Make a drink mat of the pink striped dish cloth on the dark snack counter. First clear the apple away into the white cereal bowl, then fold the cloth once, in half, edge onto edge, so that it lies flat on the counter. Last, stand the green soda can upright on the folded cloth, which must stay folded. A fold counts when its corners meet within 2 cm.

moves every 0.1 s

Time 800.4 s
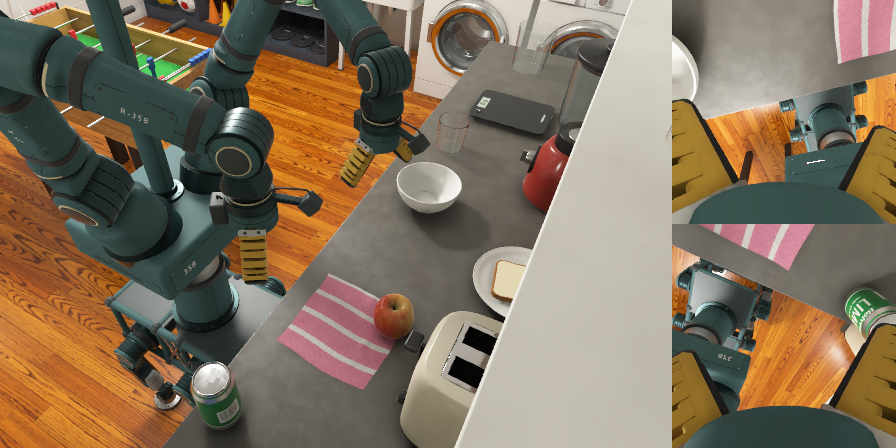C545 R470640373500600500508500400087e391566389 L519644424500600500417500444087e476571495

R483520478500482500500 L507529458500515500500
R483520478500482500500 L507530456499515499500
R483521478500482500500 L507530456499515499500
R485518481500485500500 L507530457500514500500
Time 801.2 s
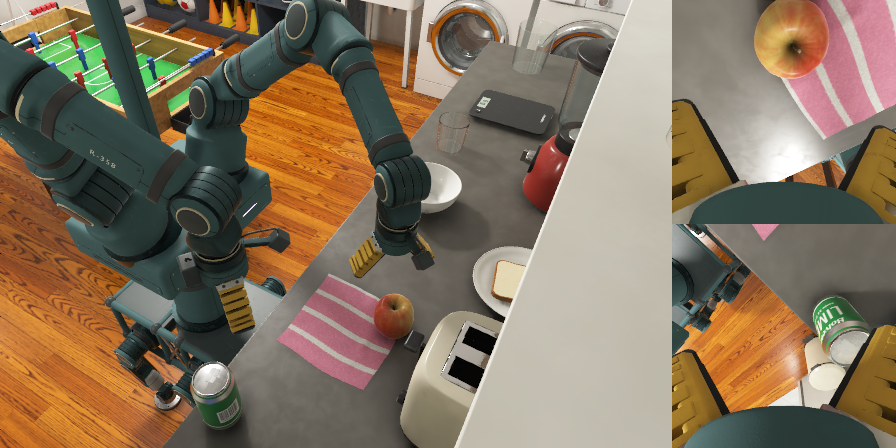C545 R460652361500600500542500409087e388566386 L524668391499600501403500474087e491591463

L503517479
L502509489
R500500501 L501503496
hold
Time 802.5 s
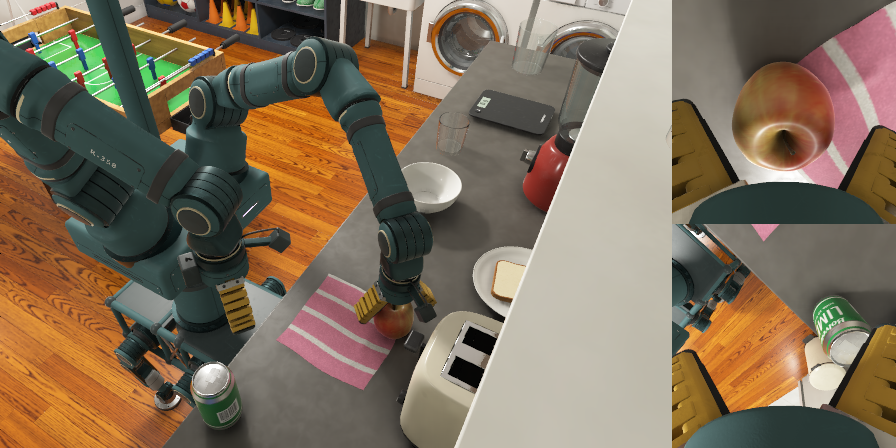C545 R460652361500600500542500409087e388566386 L527689381500600500403500474087e495606451

L500520500
L500511500
hold
hold
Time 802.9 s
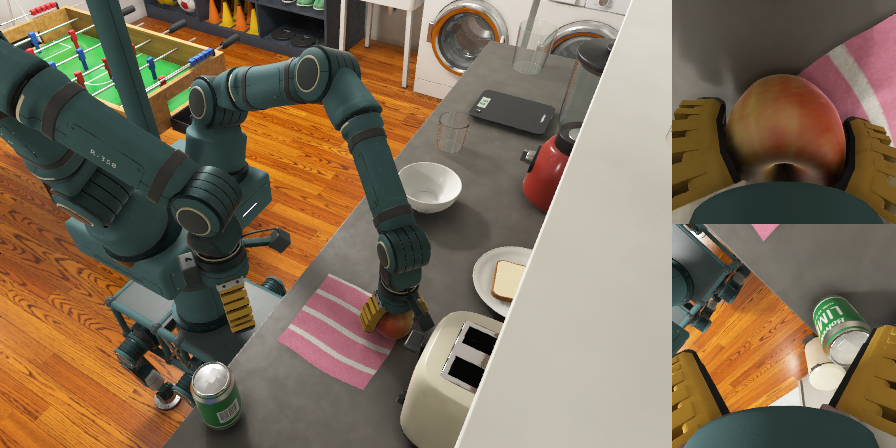C545 R460652361500600500542500409087e388566386 L527694381500600500403500474069e496608450

hold
hold
hold
L501491504
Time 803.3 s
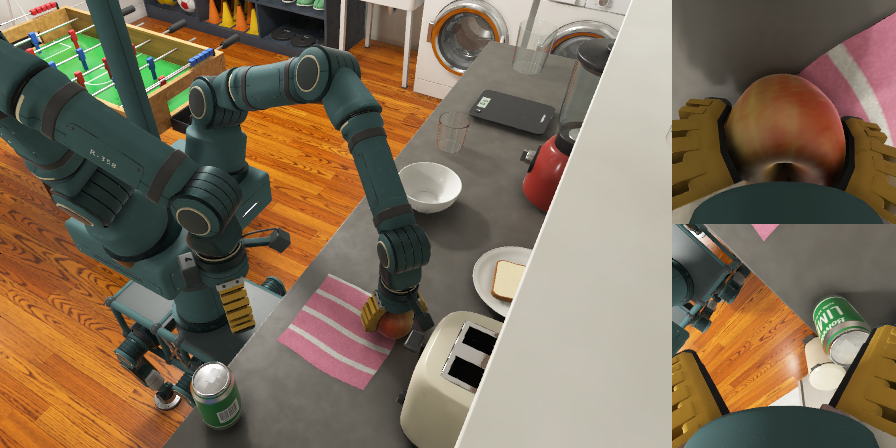C545 R460652361500600500542500409087e388566386 L527694381500600500403500474067e496608450

L503479509
L505465516
L506455522500501500500
L509457530500504500500
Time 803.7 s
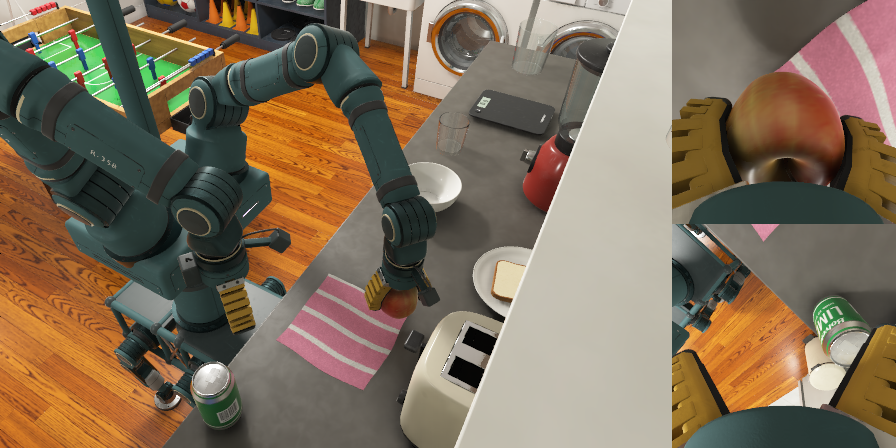C545 R460652361500600500542500409087e388566386 L528684386500600500403500474066e495600457

L512466537500507500500
L514478544500512500500
L515487548500516500500
L516494551500518500500
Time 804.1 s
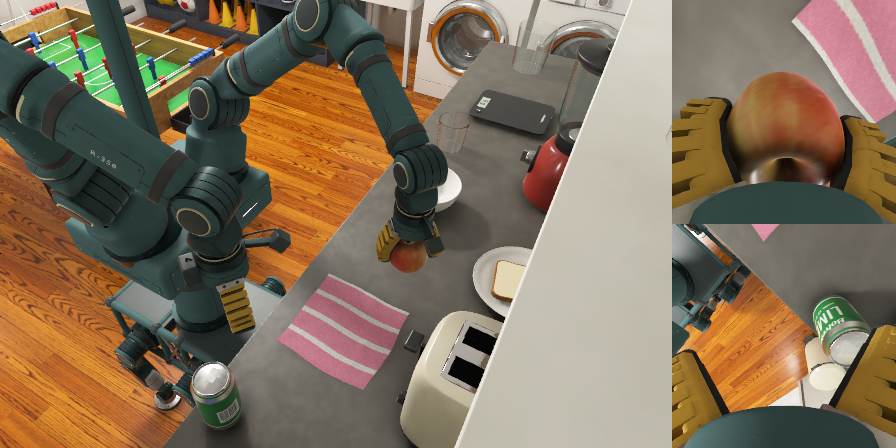C545 R460652361500600500542500409087e388566386 L534671405501600500400501491066e495590473

L516499552500518501500
L517500554501518501500
L517500553500518500500
L517500553500518500500
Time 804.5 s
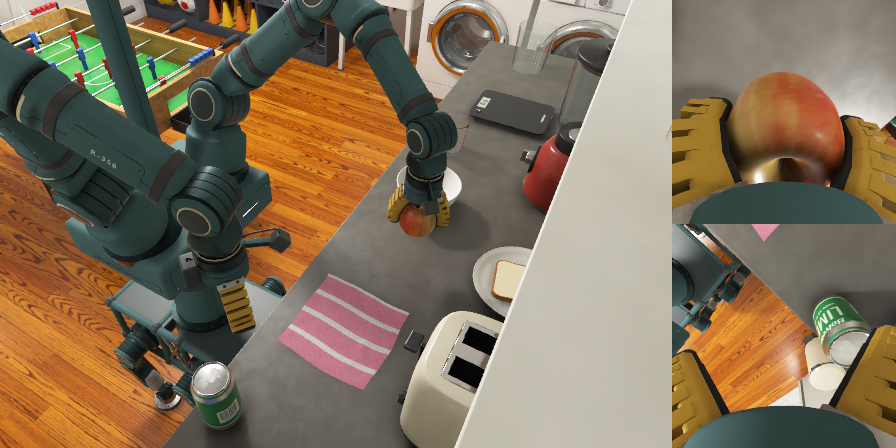C545 R460652361500600500542500409087e388566386 L541671427500600499402500518066e496586489

L516500553500517500500
L517500554501517500500
L517501553500517500500
L515504551500514500500e499501530
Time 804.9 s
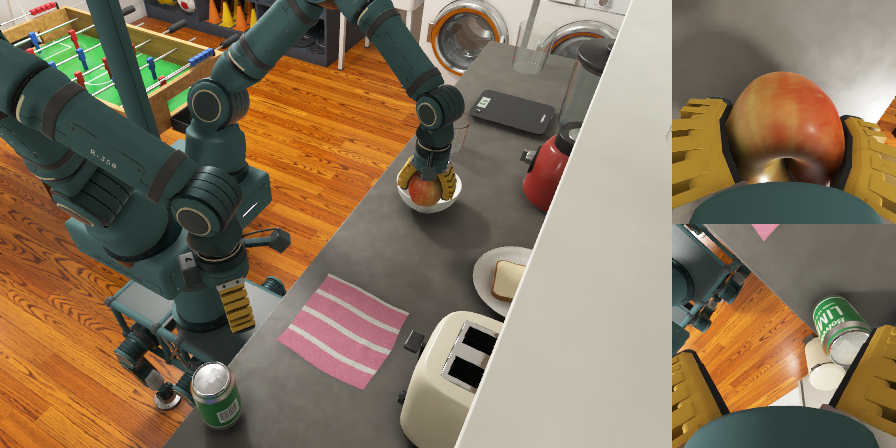C545 R460652361500600500542500409087e388566386 L549671450500600499409500542066e495585503

L514506547500510500500
L511507535
L508505522
L504503511
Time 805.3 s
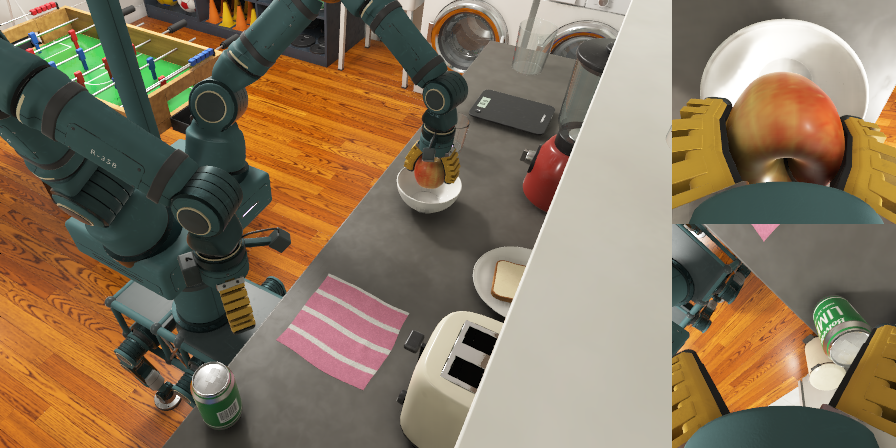C545 R460652361500600500542500409087e388566386 L553674465499600499413500550066e495585512

hold
hold
hold
L499510501
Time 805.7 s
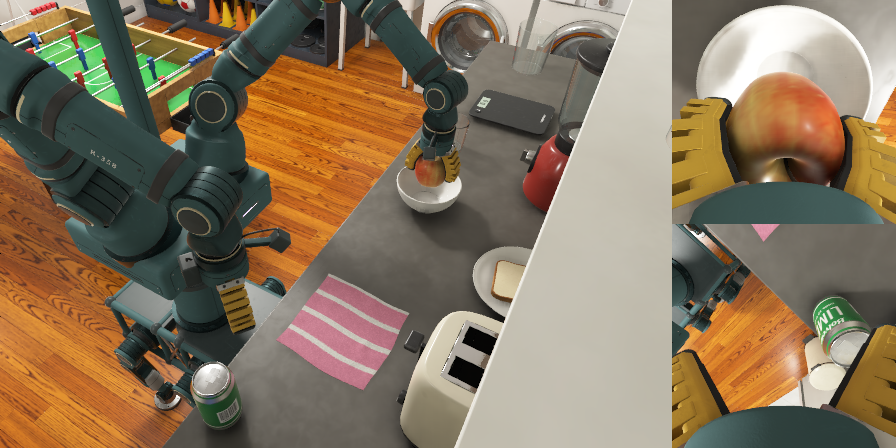C545 R460652361500600500542500409087e388566386 L554675467500600499413500550066e495585512

L498521501
L498527501
L499526500
L500520500
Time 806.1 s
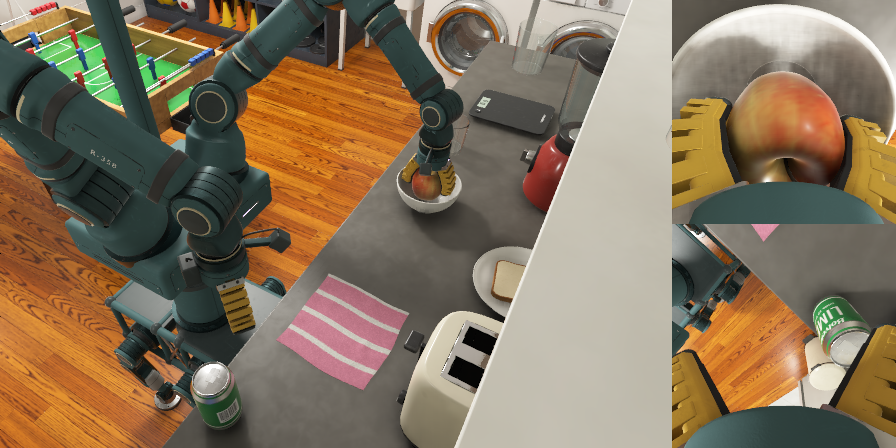C545 R460652361500600500542500409087e388566386 L553686467500600499413500550066e498589511

L500514500500500499510
L500507501500500500508
hold
hold
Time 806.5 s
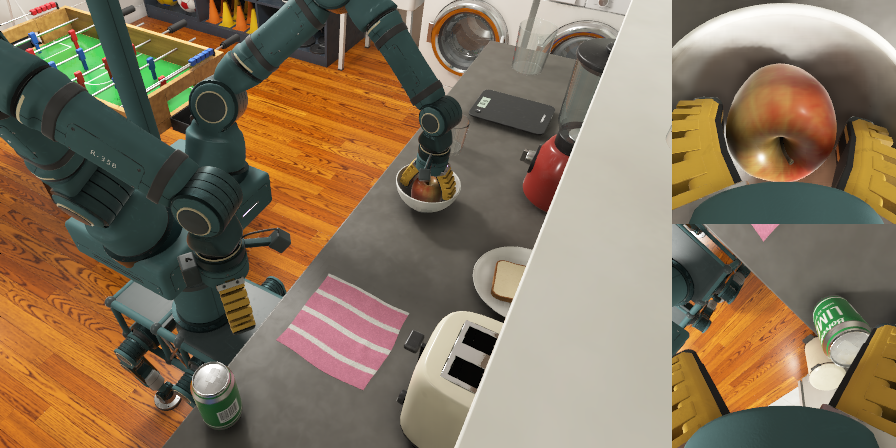C545 R460652361500600500542500409087e388566386 L553689467499600499413500550072e500591511

hold
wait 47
L500499500500500500490
L500499500500500500490
L500499500500500500490
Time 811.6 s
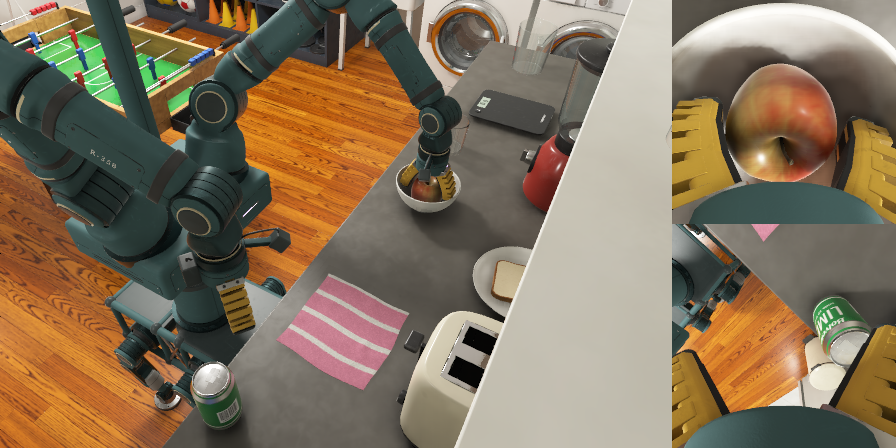C545 R460652361500600500542500409087e388566386 L553689467500600499413500550072e500591511

hold
hold
hold
R501502501500498500496 L500494500
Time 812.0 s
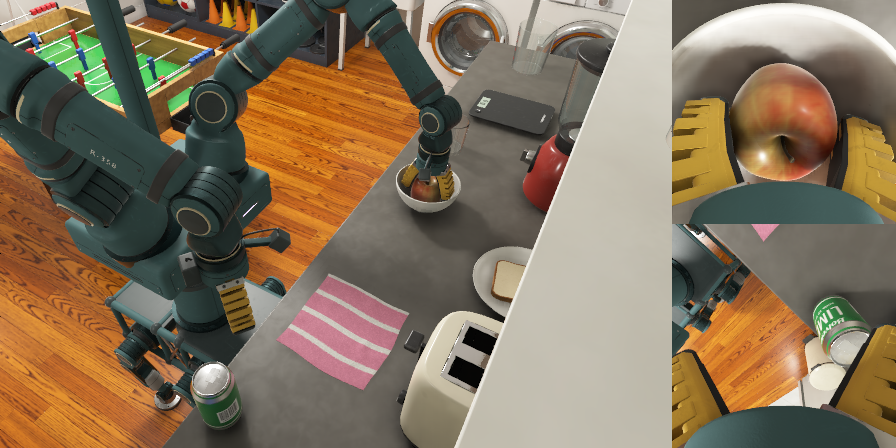C545 R460652361500600500542500409087e388566386 L553688467500600499413500550067e500591511

R503506503500496500500 L500484500
R506511505500493500488 L499471499
R508515506500491500500 L497460497
R508517507500490500490 L490460489500501500495
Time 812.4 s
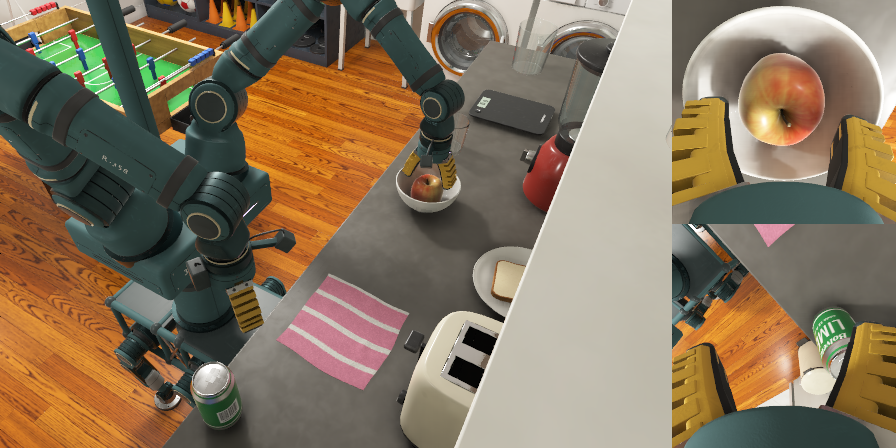C545 R462656363500600500550500413076e391567385 L553677467500600499413500550067e495586512

R508518507500489500500 L478471477
R509517507500489500491 L469487468501501500489
R509518507500489500500 L465497463
R509517507500489500490 L464503463500500500492
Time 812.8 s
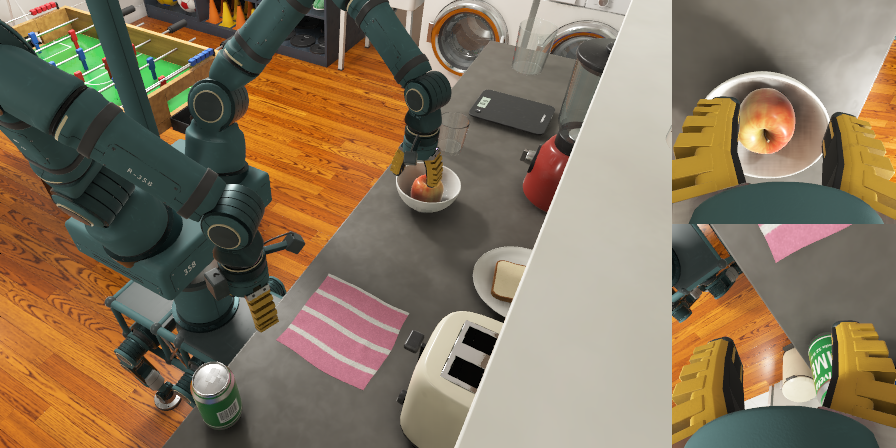C545 R466664366500600500564500423061e397569383 L541669454500600500414500551057e490580508

R509517508500489500500 L463505462
R509518508500489500490 L463505462500501500492
R508518507500489500500 L464505462
R508518507500489500490 L463505462500501501492
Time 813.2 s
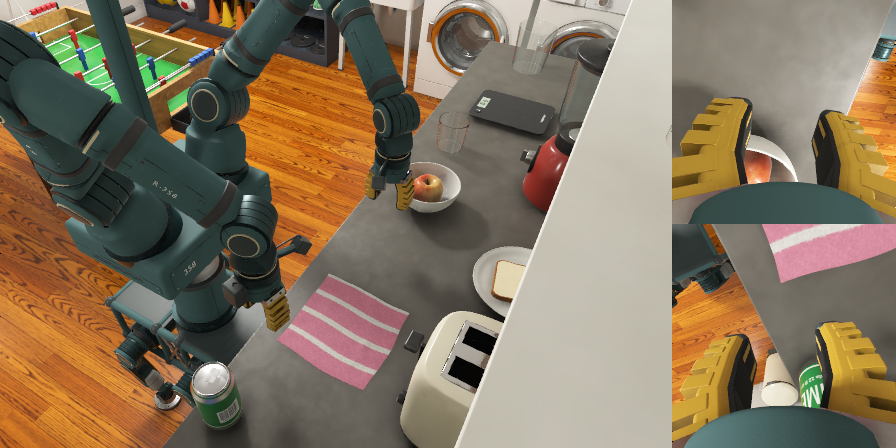C545 R470671369499600500575500434045e404571381 L525671438501600500414501552045e488579501

R507518506500489500500 L464505462
R507519505501490500493 L464508462500501500491
R506520505501492500500 L464512463
R506521504500495499500 L467517466
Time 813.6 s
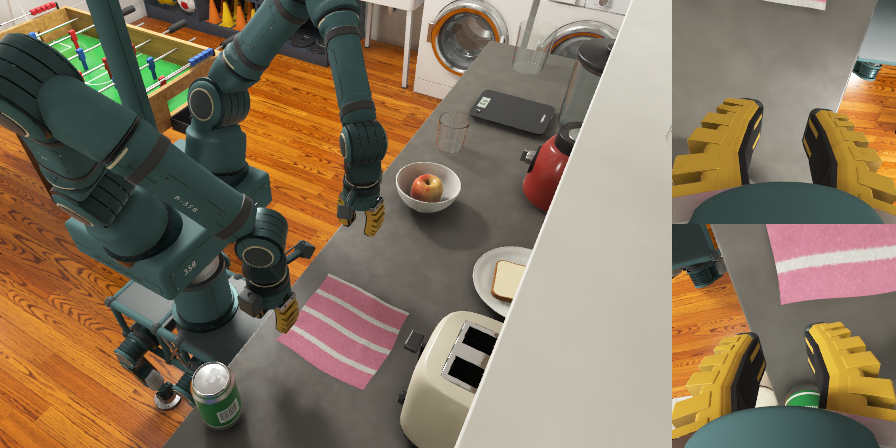C545 R473680372499600501584501446032e411574378 L510675422500600501415500553032e489580489

R505522505 L473522472
R505523504500499500500 L478527477
R504522503 L480531479
R503517502 L485528484
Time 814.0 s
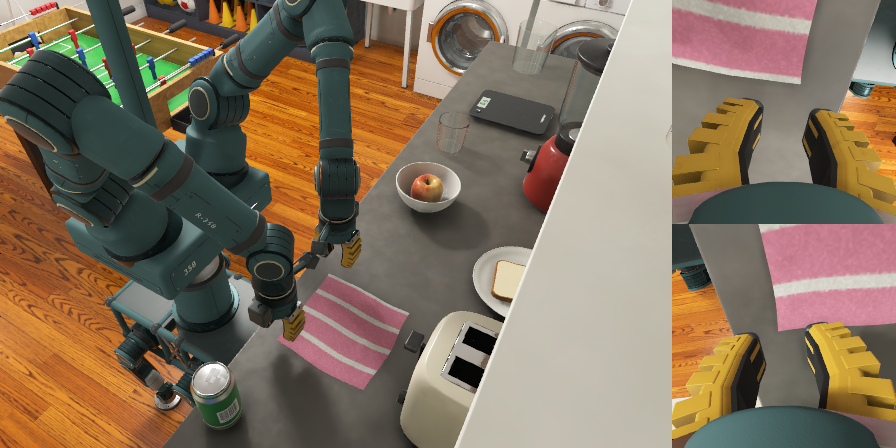C545 R475689373499600501585501448032e418578376 L499686411500600501415500552032e491585476

R501511502 L490521489
R500507502 L494513494
R500503500
hold
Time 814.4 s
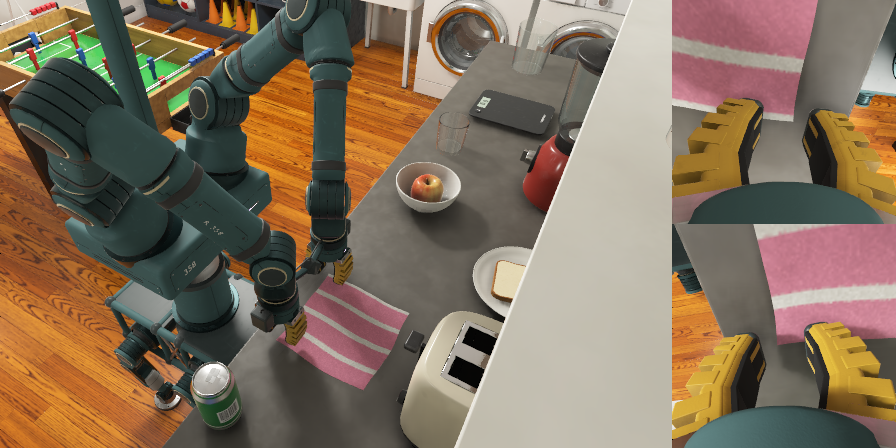C545 R475693374500600501585501448032e421579376 L496693408500600500415500552032e491587471

hold
hold
R501502500 L500502500
R501505500499499500500 L500505501500499501500
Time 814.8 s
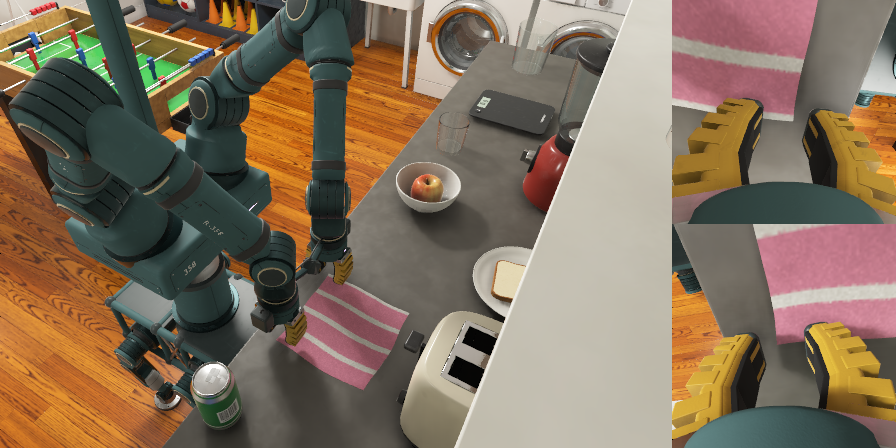C545 R475693374500600501585501448032e421580376 L496693408500600500415500552032e491587471

R501508500 L500508501
R502508501 L500509501500499500500
R501507500 L500507500
R500506500 L500506500
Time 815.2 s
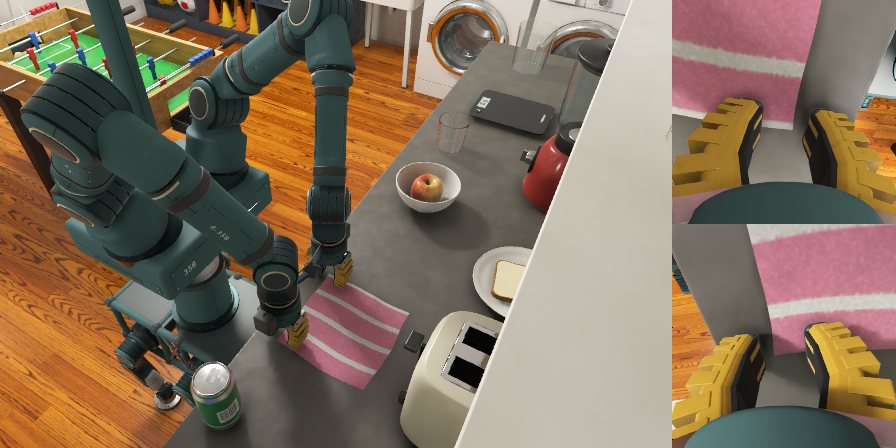C545 R476696374500600500586500449032e424581375 L496696409500600500414500551032e492589470

R500505500 L500505500
R500503500 L500504500
R500503500 L500503500
L500503501
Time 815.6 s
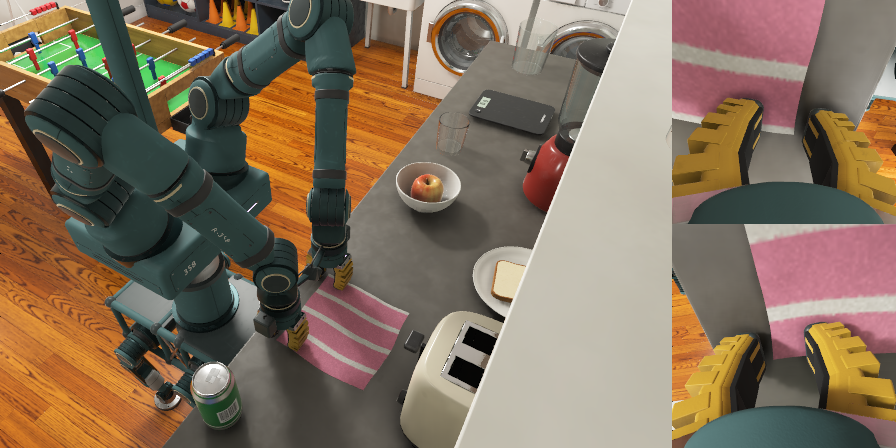C545 R476697374500600499586500449032e425582375 L496697409500600500414500551032e493590469

R500503500500500500468 L500503501500500500467
hold
R499502500 L499503501500500501500
hold
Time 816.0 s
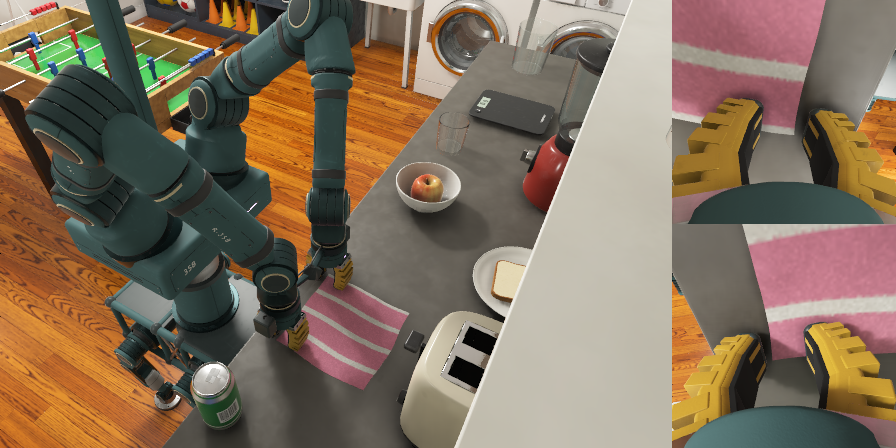C545 R476697374501600499586499449031e425581375 L496697409501600499414501551032e492589469

L500502500
hold
hold
hold
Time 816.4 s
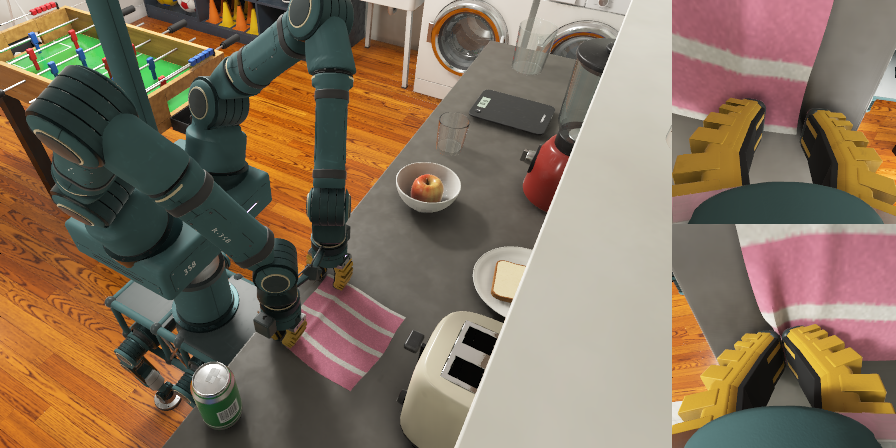C545 R476698374500600499586499449000e425582375 L497697408500600499414500551021e493590469

R500502500
hold
L500502501
L500502501
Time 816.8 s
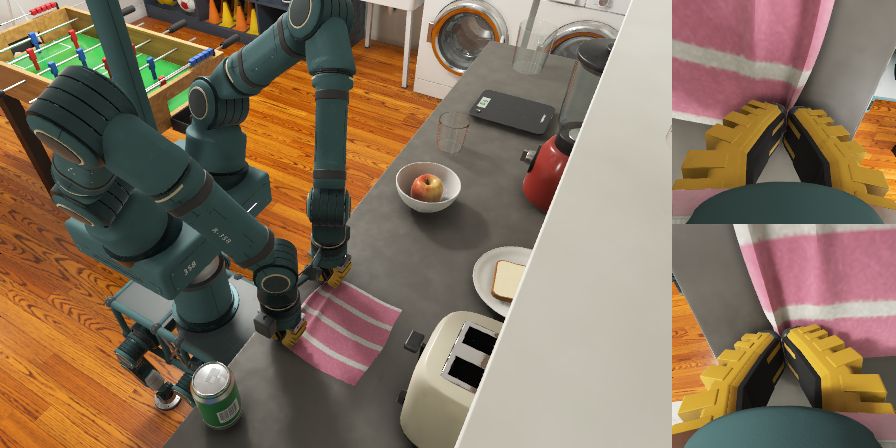C545 R476698374500600499586499449001e425582375 L496698409500600499414500551000e493590469

hold
hold
L500503500
hold
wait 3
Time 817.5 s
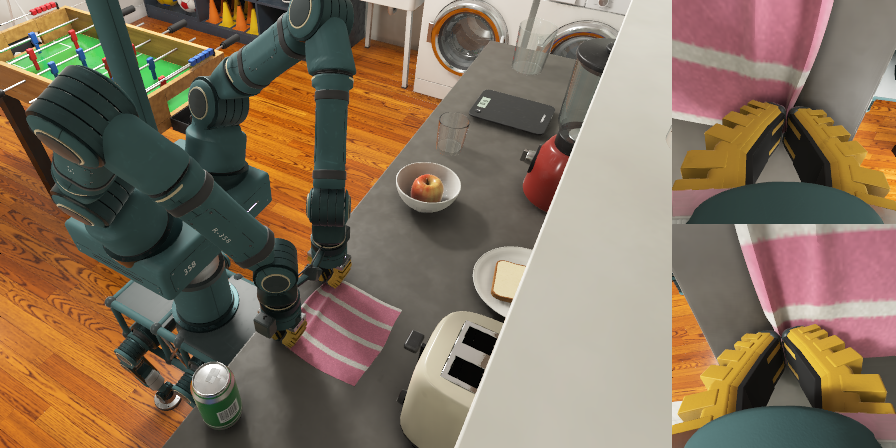C545 R476698374500600499586499449000e425582375 L496698409500600499414500551001e493590469

hold
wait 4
R499492500 L499491501
R498481501 L498481502
R497476501 L498476502
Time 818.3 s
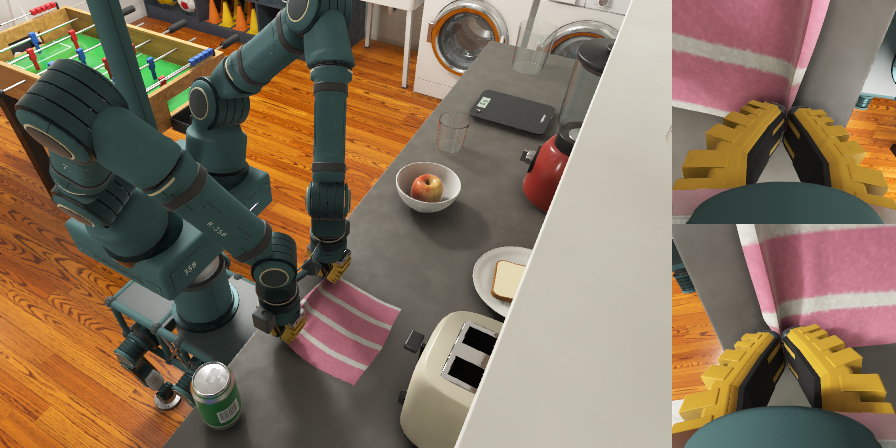C545 R475693374500600499586500449000e422580376 L496693409500600500414500551000e492588471

R497479501 L498479501
R499489500 L499488500
R500496500
hold
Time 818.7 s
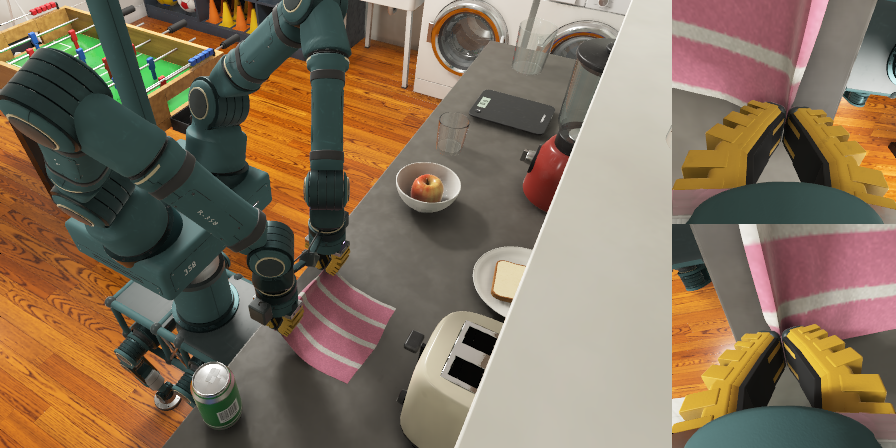C545 R475688374500600499586500449000e418577377 L495688409500600500414500551000e490585474

hold
hold
hold
hold
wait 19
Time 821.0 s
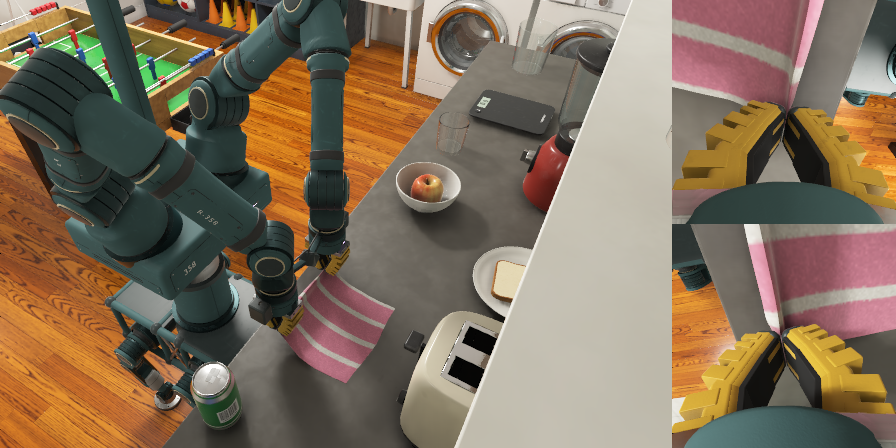C545 R475688375500600499586500449000e418577377 L495688409500600500414500551000e490585474

hold
hold
hold
hold
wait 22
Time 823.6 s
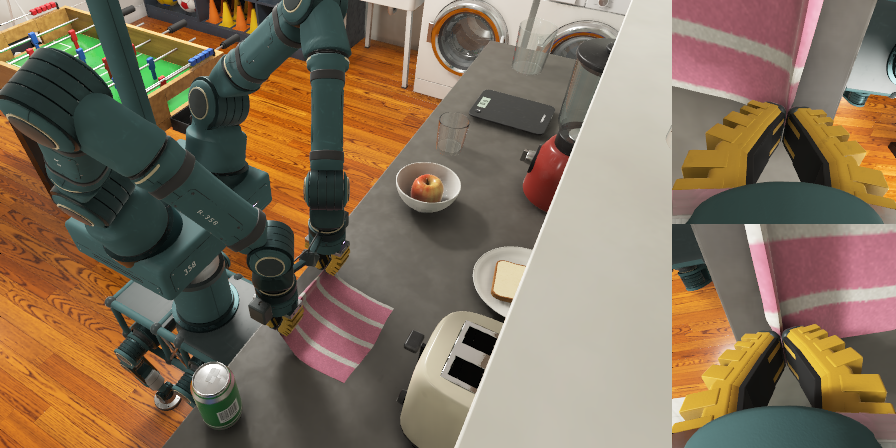C545 R475688375500600499586500449000e418577377 L495688409500600500414500551000e490585474

R499489501 L499488501
R497476502 L497476502
R495463503 L495463503
R495455503501500500500 L494454503501500499500
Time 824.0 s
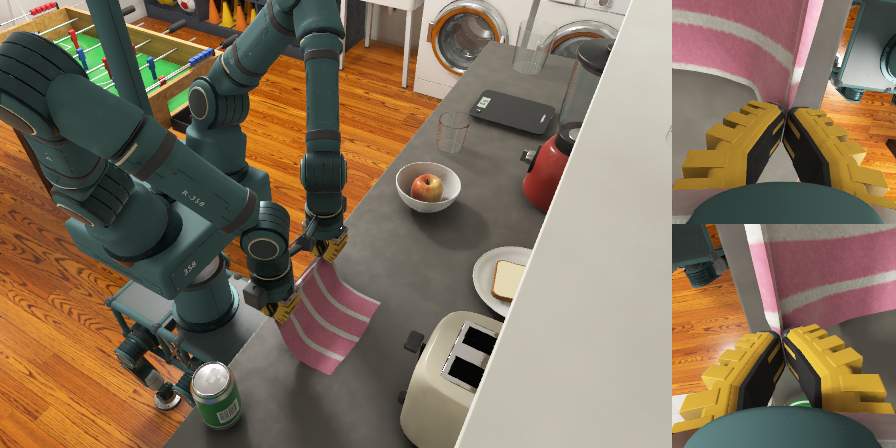C545 R474677375500600499586500449000e411574379 L494677410500600500414500551000e487581478

R496449503 L495448502
R497450502 L497450502
R503455499 L503456498
R510468494 L510468494
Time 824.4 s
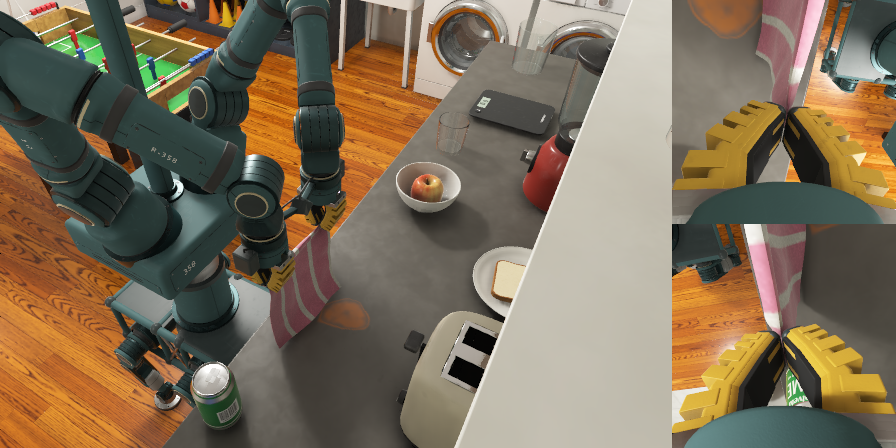C545 R473656376501600500586499449000e400568384 L494656410501600500414501551000e480574486

R519493488 L519492488
R526514485 L525514485
R529525484 L529526484
R527526484 L527526484
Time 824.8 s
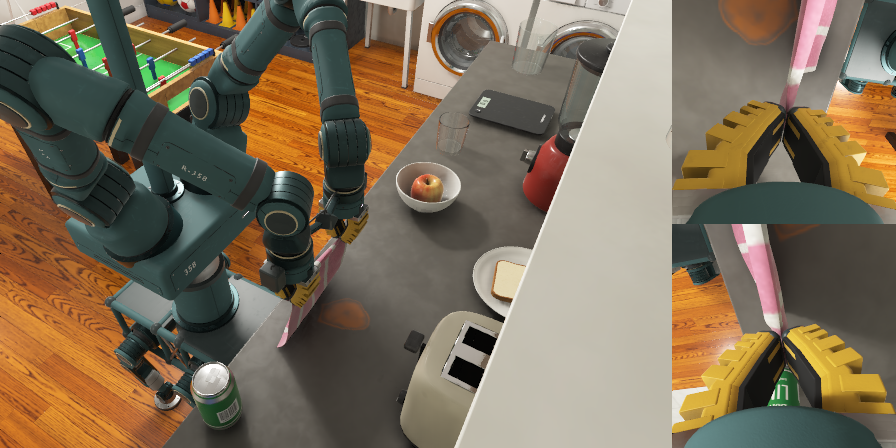C545 R484662370500600501586501449000e409572381 L504662404500600501414500551000e485579480

R524527485 L525527485
R523528485 L524528486
R524529486 L524529487
R522529487 L522529488
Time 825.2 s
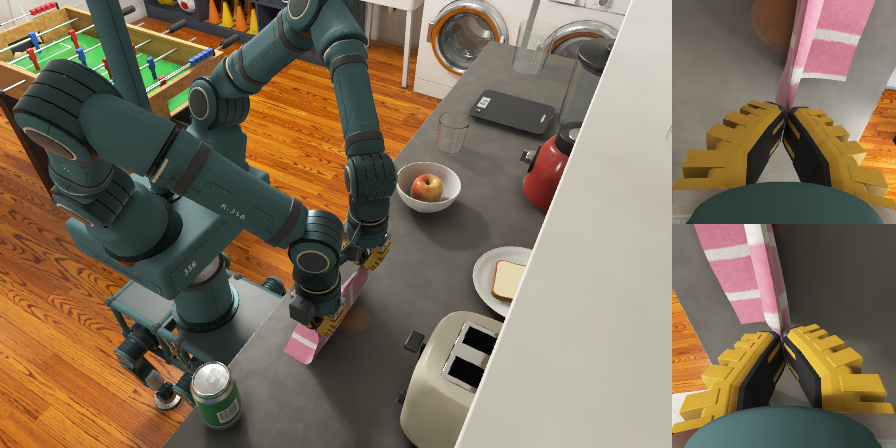C545 R494674363500600501586501449000e422580376 L515674398500600501414500551000e492588472

R513527492 L514527492
R502524498 L503524498
R489518507 L489518507
R479513513 L478514513
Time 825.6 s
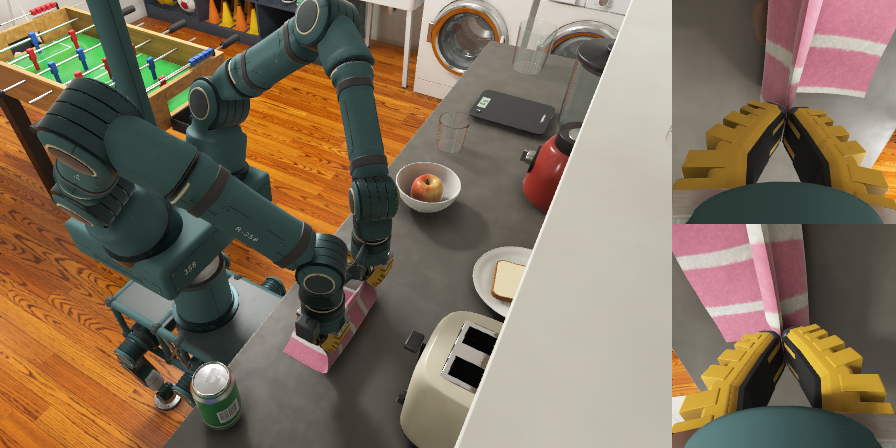C545 R493683364500600500586500449000e427584373 L514683398500600501414500551000e495593468

R477512513 L477512513
R481515511 L481514511
R486516509 L486516509
R488514507 L489515507
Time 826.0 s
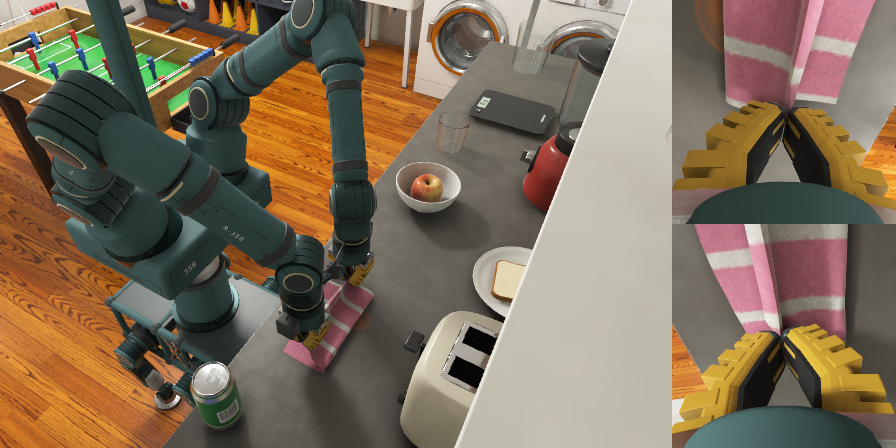C545 R486689368500600500586500449000e425582374 L506689403501600500414500551000e493590470

R492508504 L493508504
hold
L500500500
L500500500
hold
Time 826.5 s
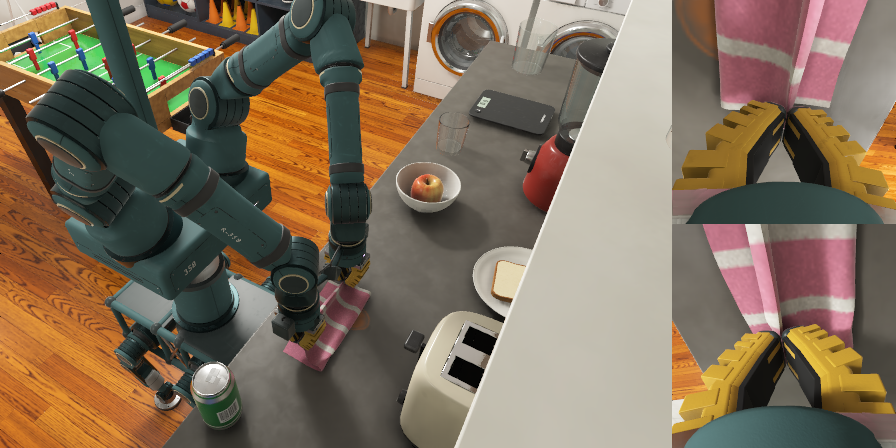C545 R485691369500600500586500449000e425582374 L505691403501600500414500551000e493590469

hold
hold
hold
hold
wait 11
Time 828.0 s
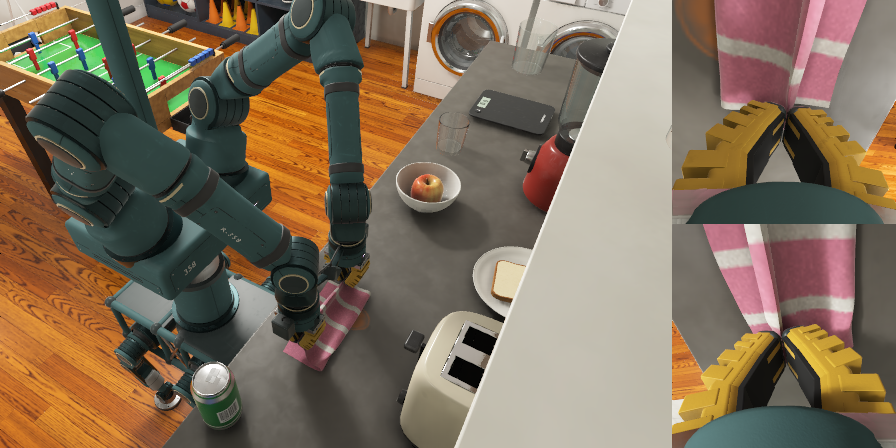C545 R485691369500600500586500449000e425582374 L505691403500600500414500551000e493590469

R494502499 L494502499
R489504497 L488505498
R488506497 L487507498
R491508498 L491508498
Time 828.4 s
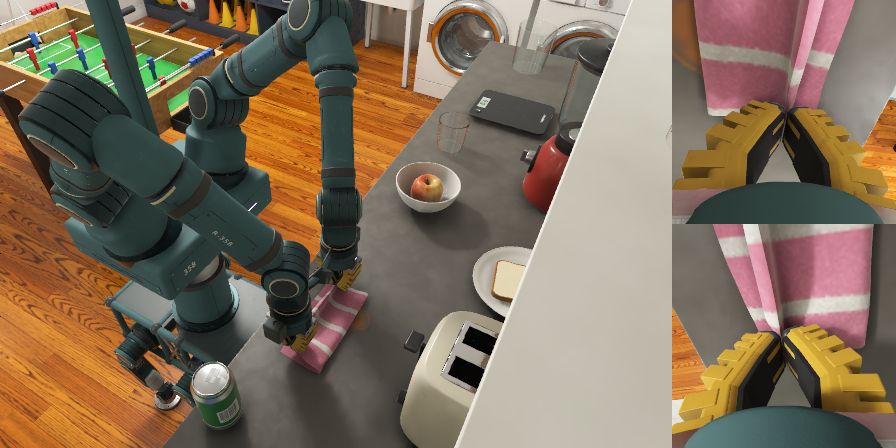C545 R481693368500600500586500449000e423582374 L501693403501600500414500551000e492590468

R495509499 L496509499
R498509499 L498509500
L499506500
R500502500
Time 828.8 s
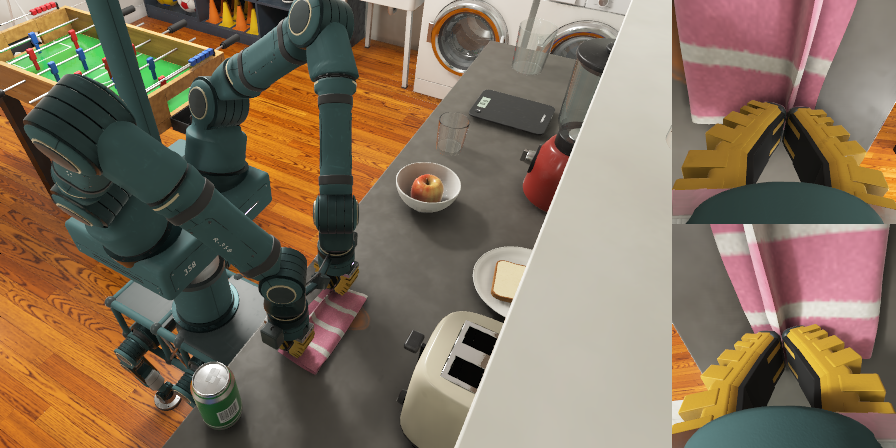C545 R480696368500600500586500449000e424583373 L500696403500600500414500551000e493591466

hold
hold
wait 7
R497498500 L497498500
R494497500 L495497500
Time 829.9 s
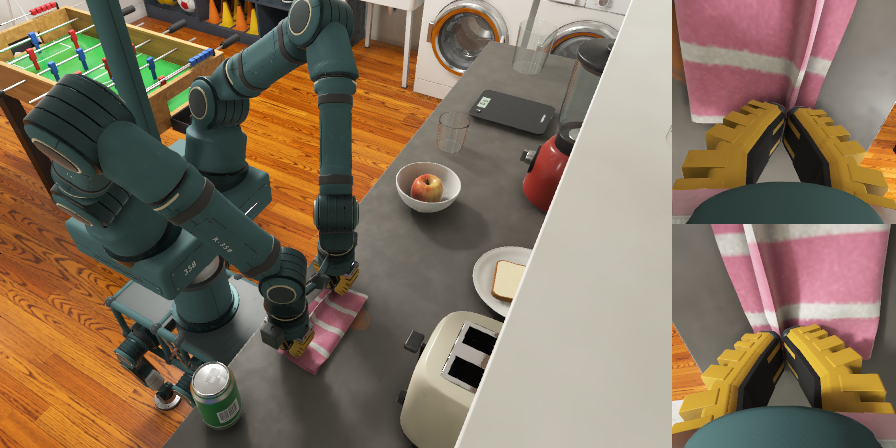C545 R479695368500600500586500449000e424583373 L500695403500600500414500551000e492591466

R493499500 L494499500
R495502500 L495502500
L498503500
R499501500
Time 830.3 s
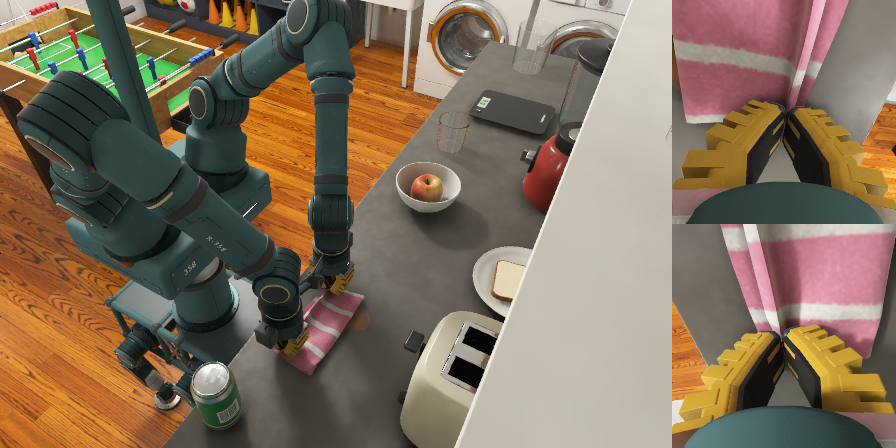C545 R477695368500600500586500449001e423582373 L498696402501600500414500551000e492591465

hold
hold
hold
hold
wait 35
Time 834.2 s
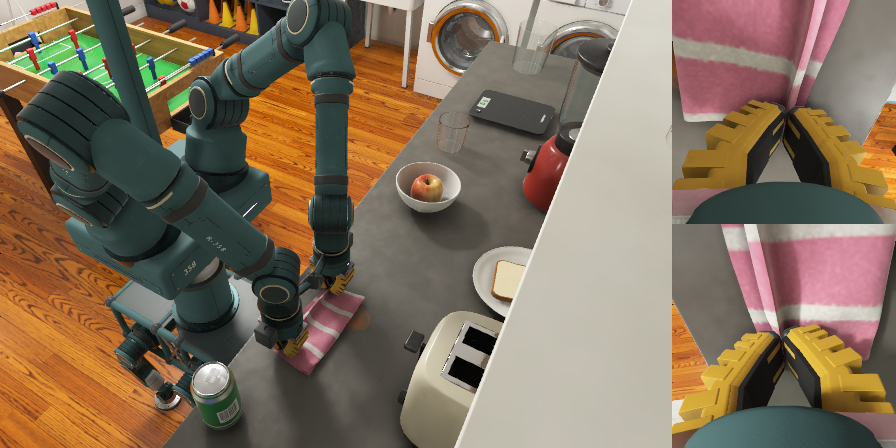C545 R477696368500600500586500449001e423582373 L498696402500600500414500551000e492591465

hold
hold
hold
hold
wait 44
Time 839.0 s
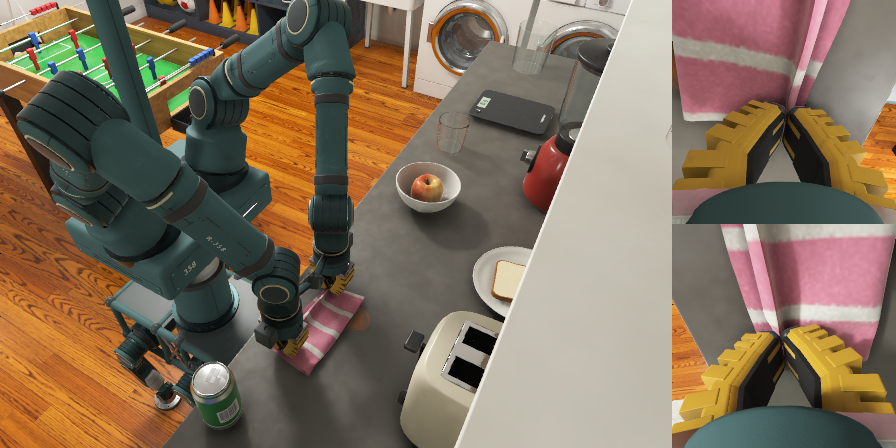C545 R477696368500600500586500449000e423582373 L498696402500600500414500551000e492591465

hold
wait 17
R500500500500500500534 L500500500500500500534
hold
hold
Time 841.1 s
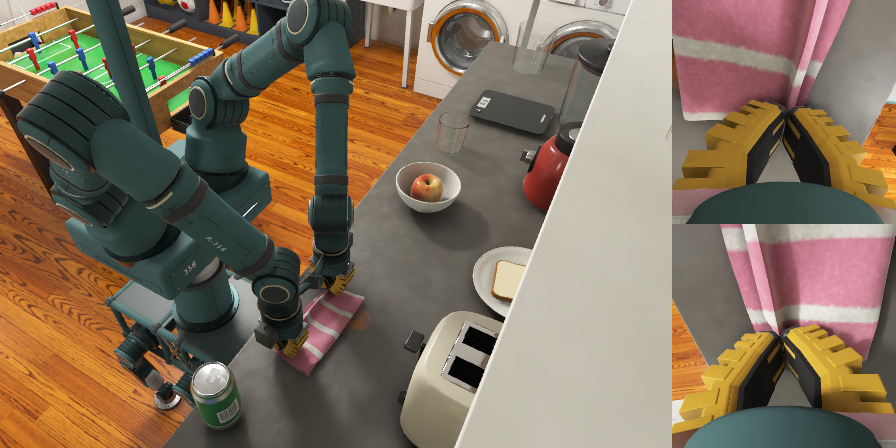C545 R477696368500600500586500449000e423582373 L498696402500600500414500551000e492591465

hold
hold
hold
R500498500 L499498500
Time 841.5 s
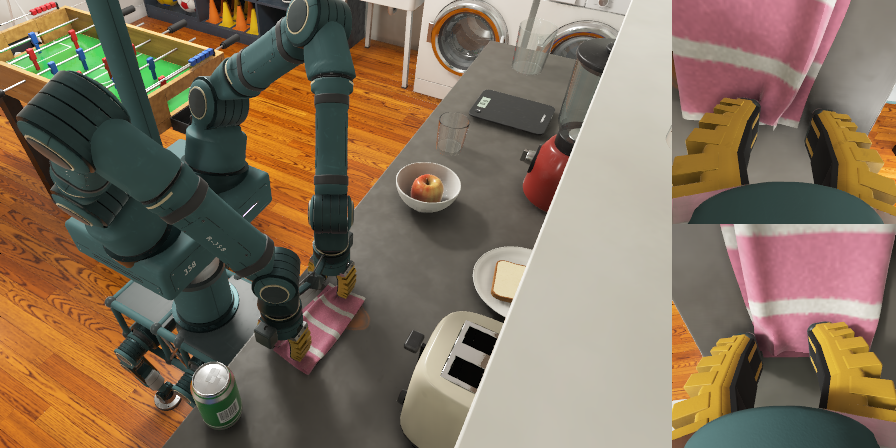C545 R477695368500600500586500449036e423582373 L498696402500600500414500551036e492591465

R500488500 L499490500
R500475500 L500479501
R499463499 L502468502
R497456497 L503462505
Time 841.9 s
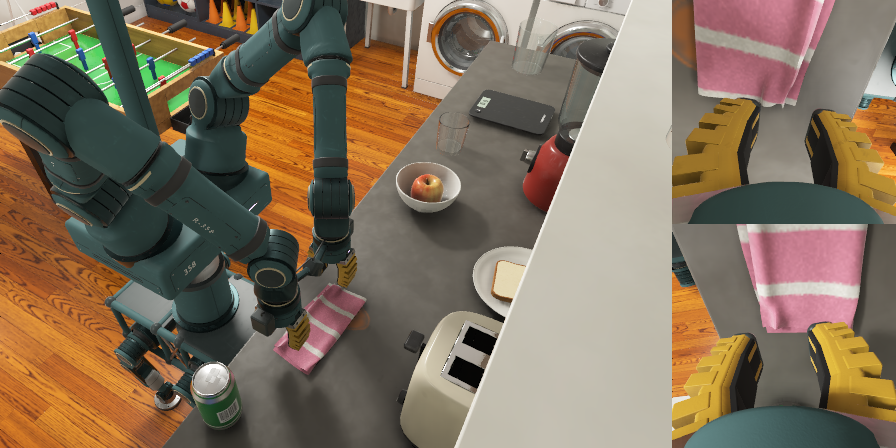C545 R477683368500600500586500449036e417578375 L498685403501600500414500551036e490587469

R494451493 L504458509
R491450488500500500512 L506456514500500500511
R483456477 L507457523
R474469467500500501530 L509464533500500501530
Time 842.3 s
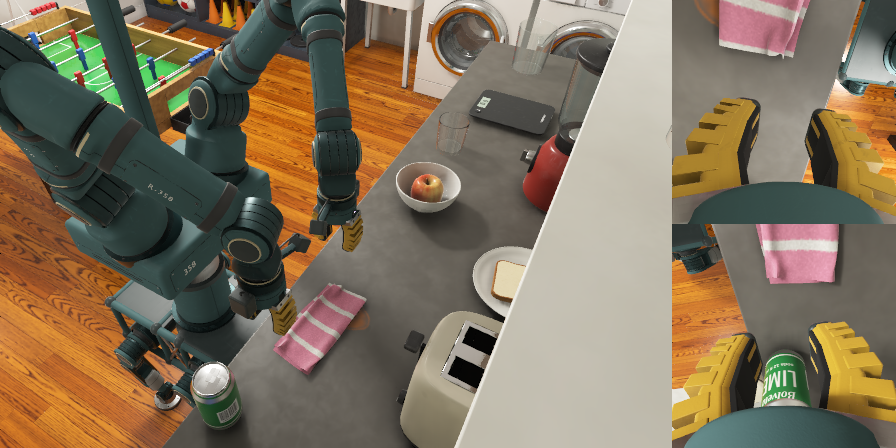C545 R471664360501600500586499449045e403571379 L501667411501600500414501551036e485579481

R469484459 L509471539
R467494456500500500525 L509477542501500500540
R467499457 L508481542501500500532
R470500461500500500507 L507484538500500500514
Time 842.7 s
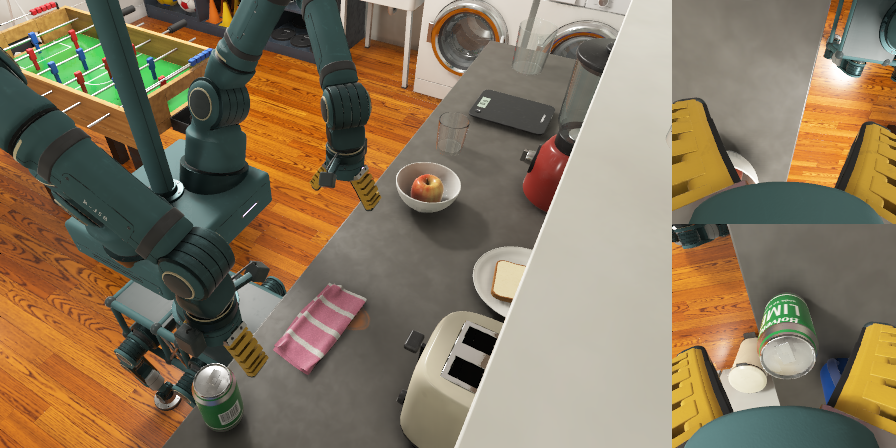C545 R457661342501600500586500449085e393570379 L504657429500600500414500551085e478572498

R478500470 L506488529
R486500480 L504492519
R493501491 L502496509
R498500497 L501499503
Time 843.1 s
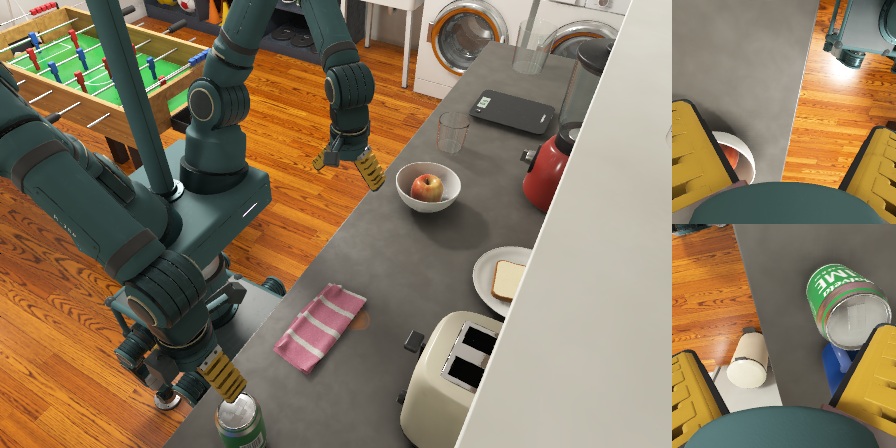C545 R452661335500600500586500449087e391571377 L506654436500600500414501551087e473569505

R500500500
hold
R501500499
R506500494
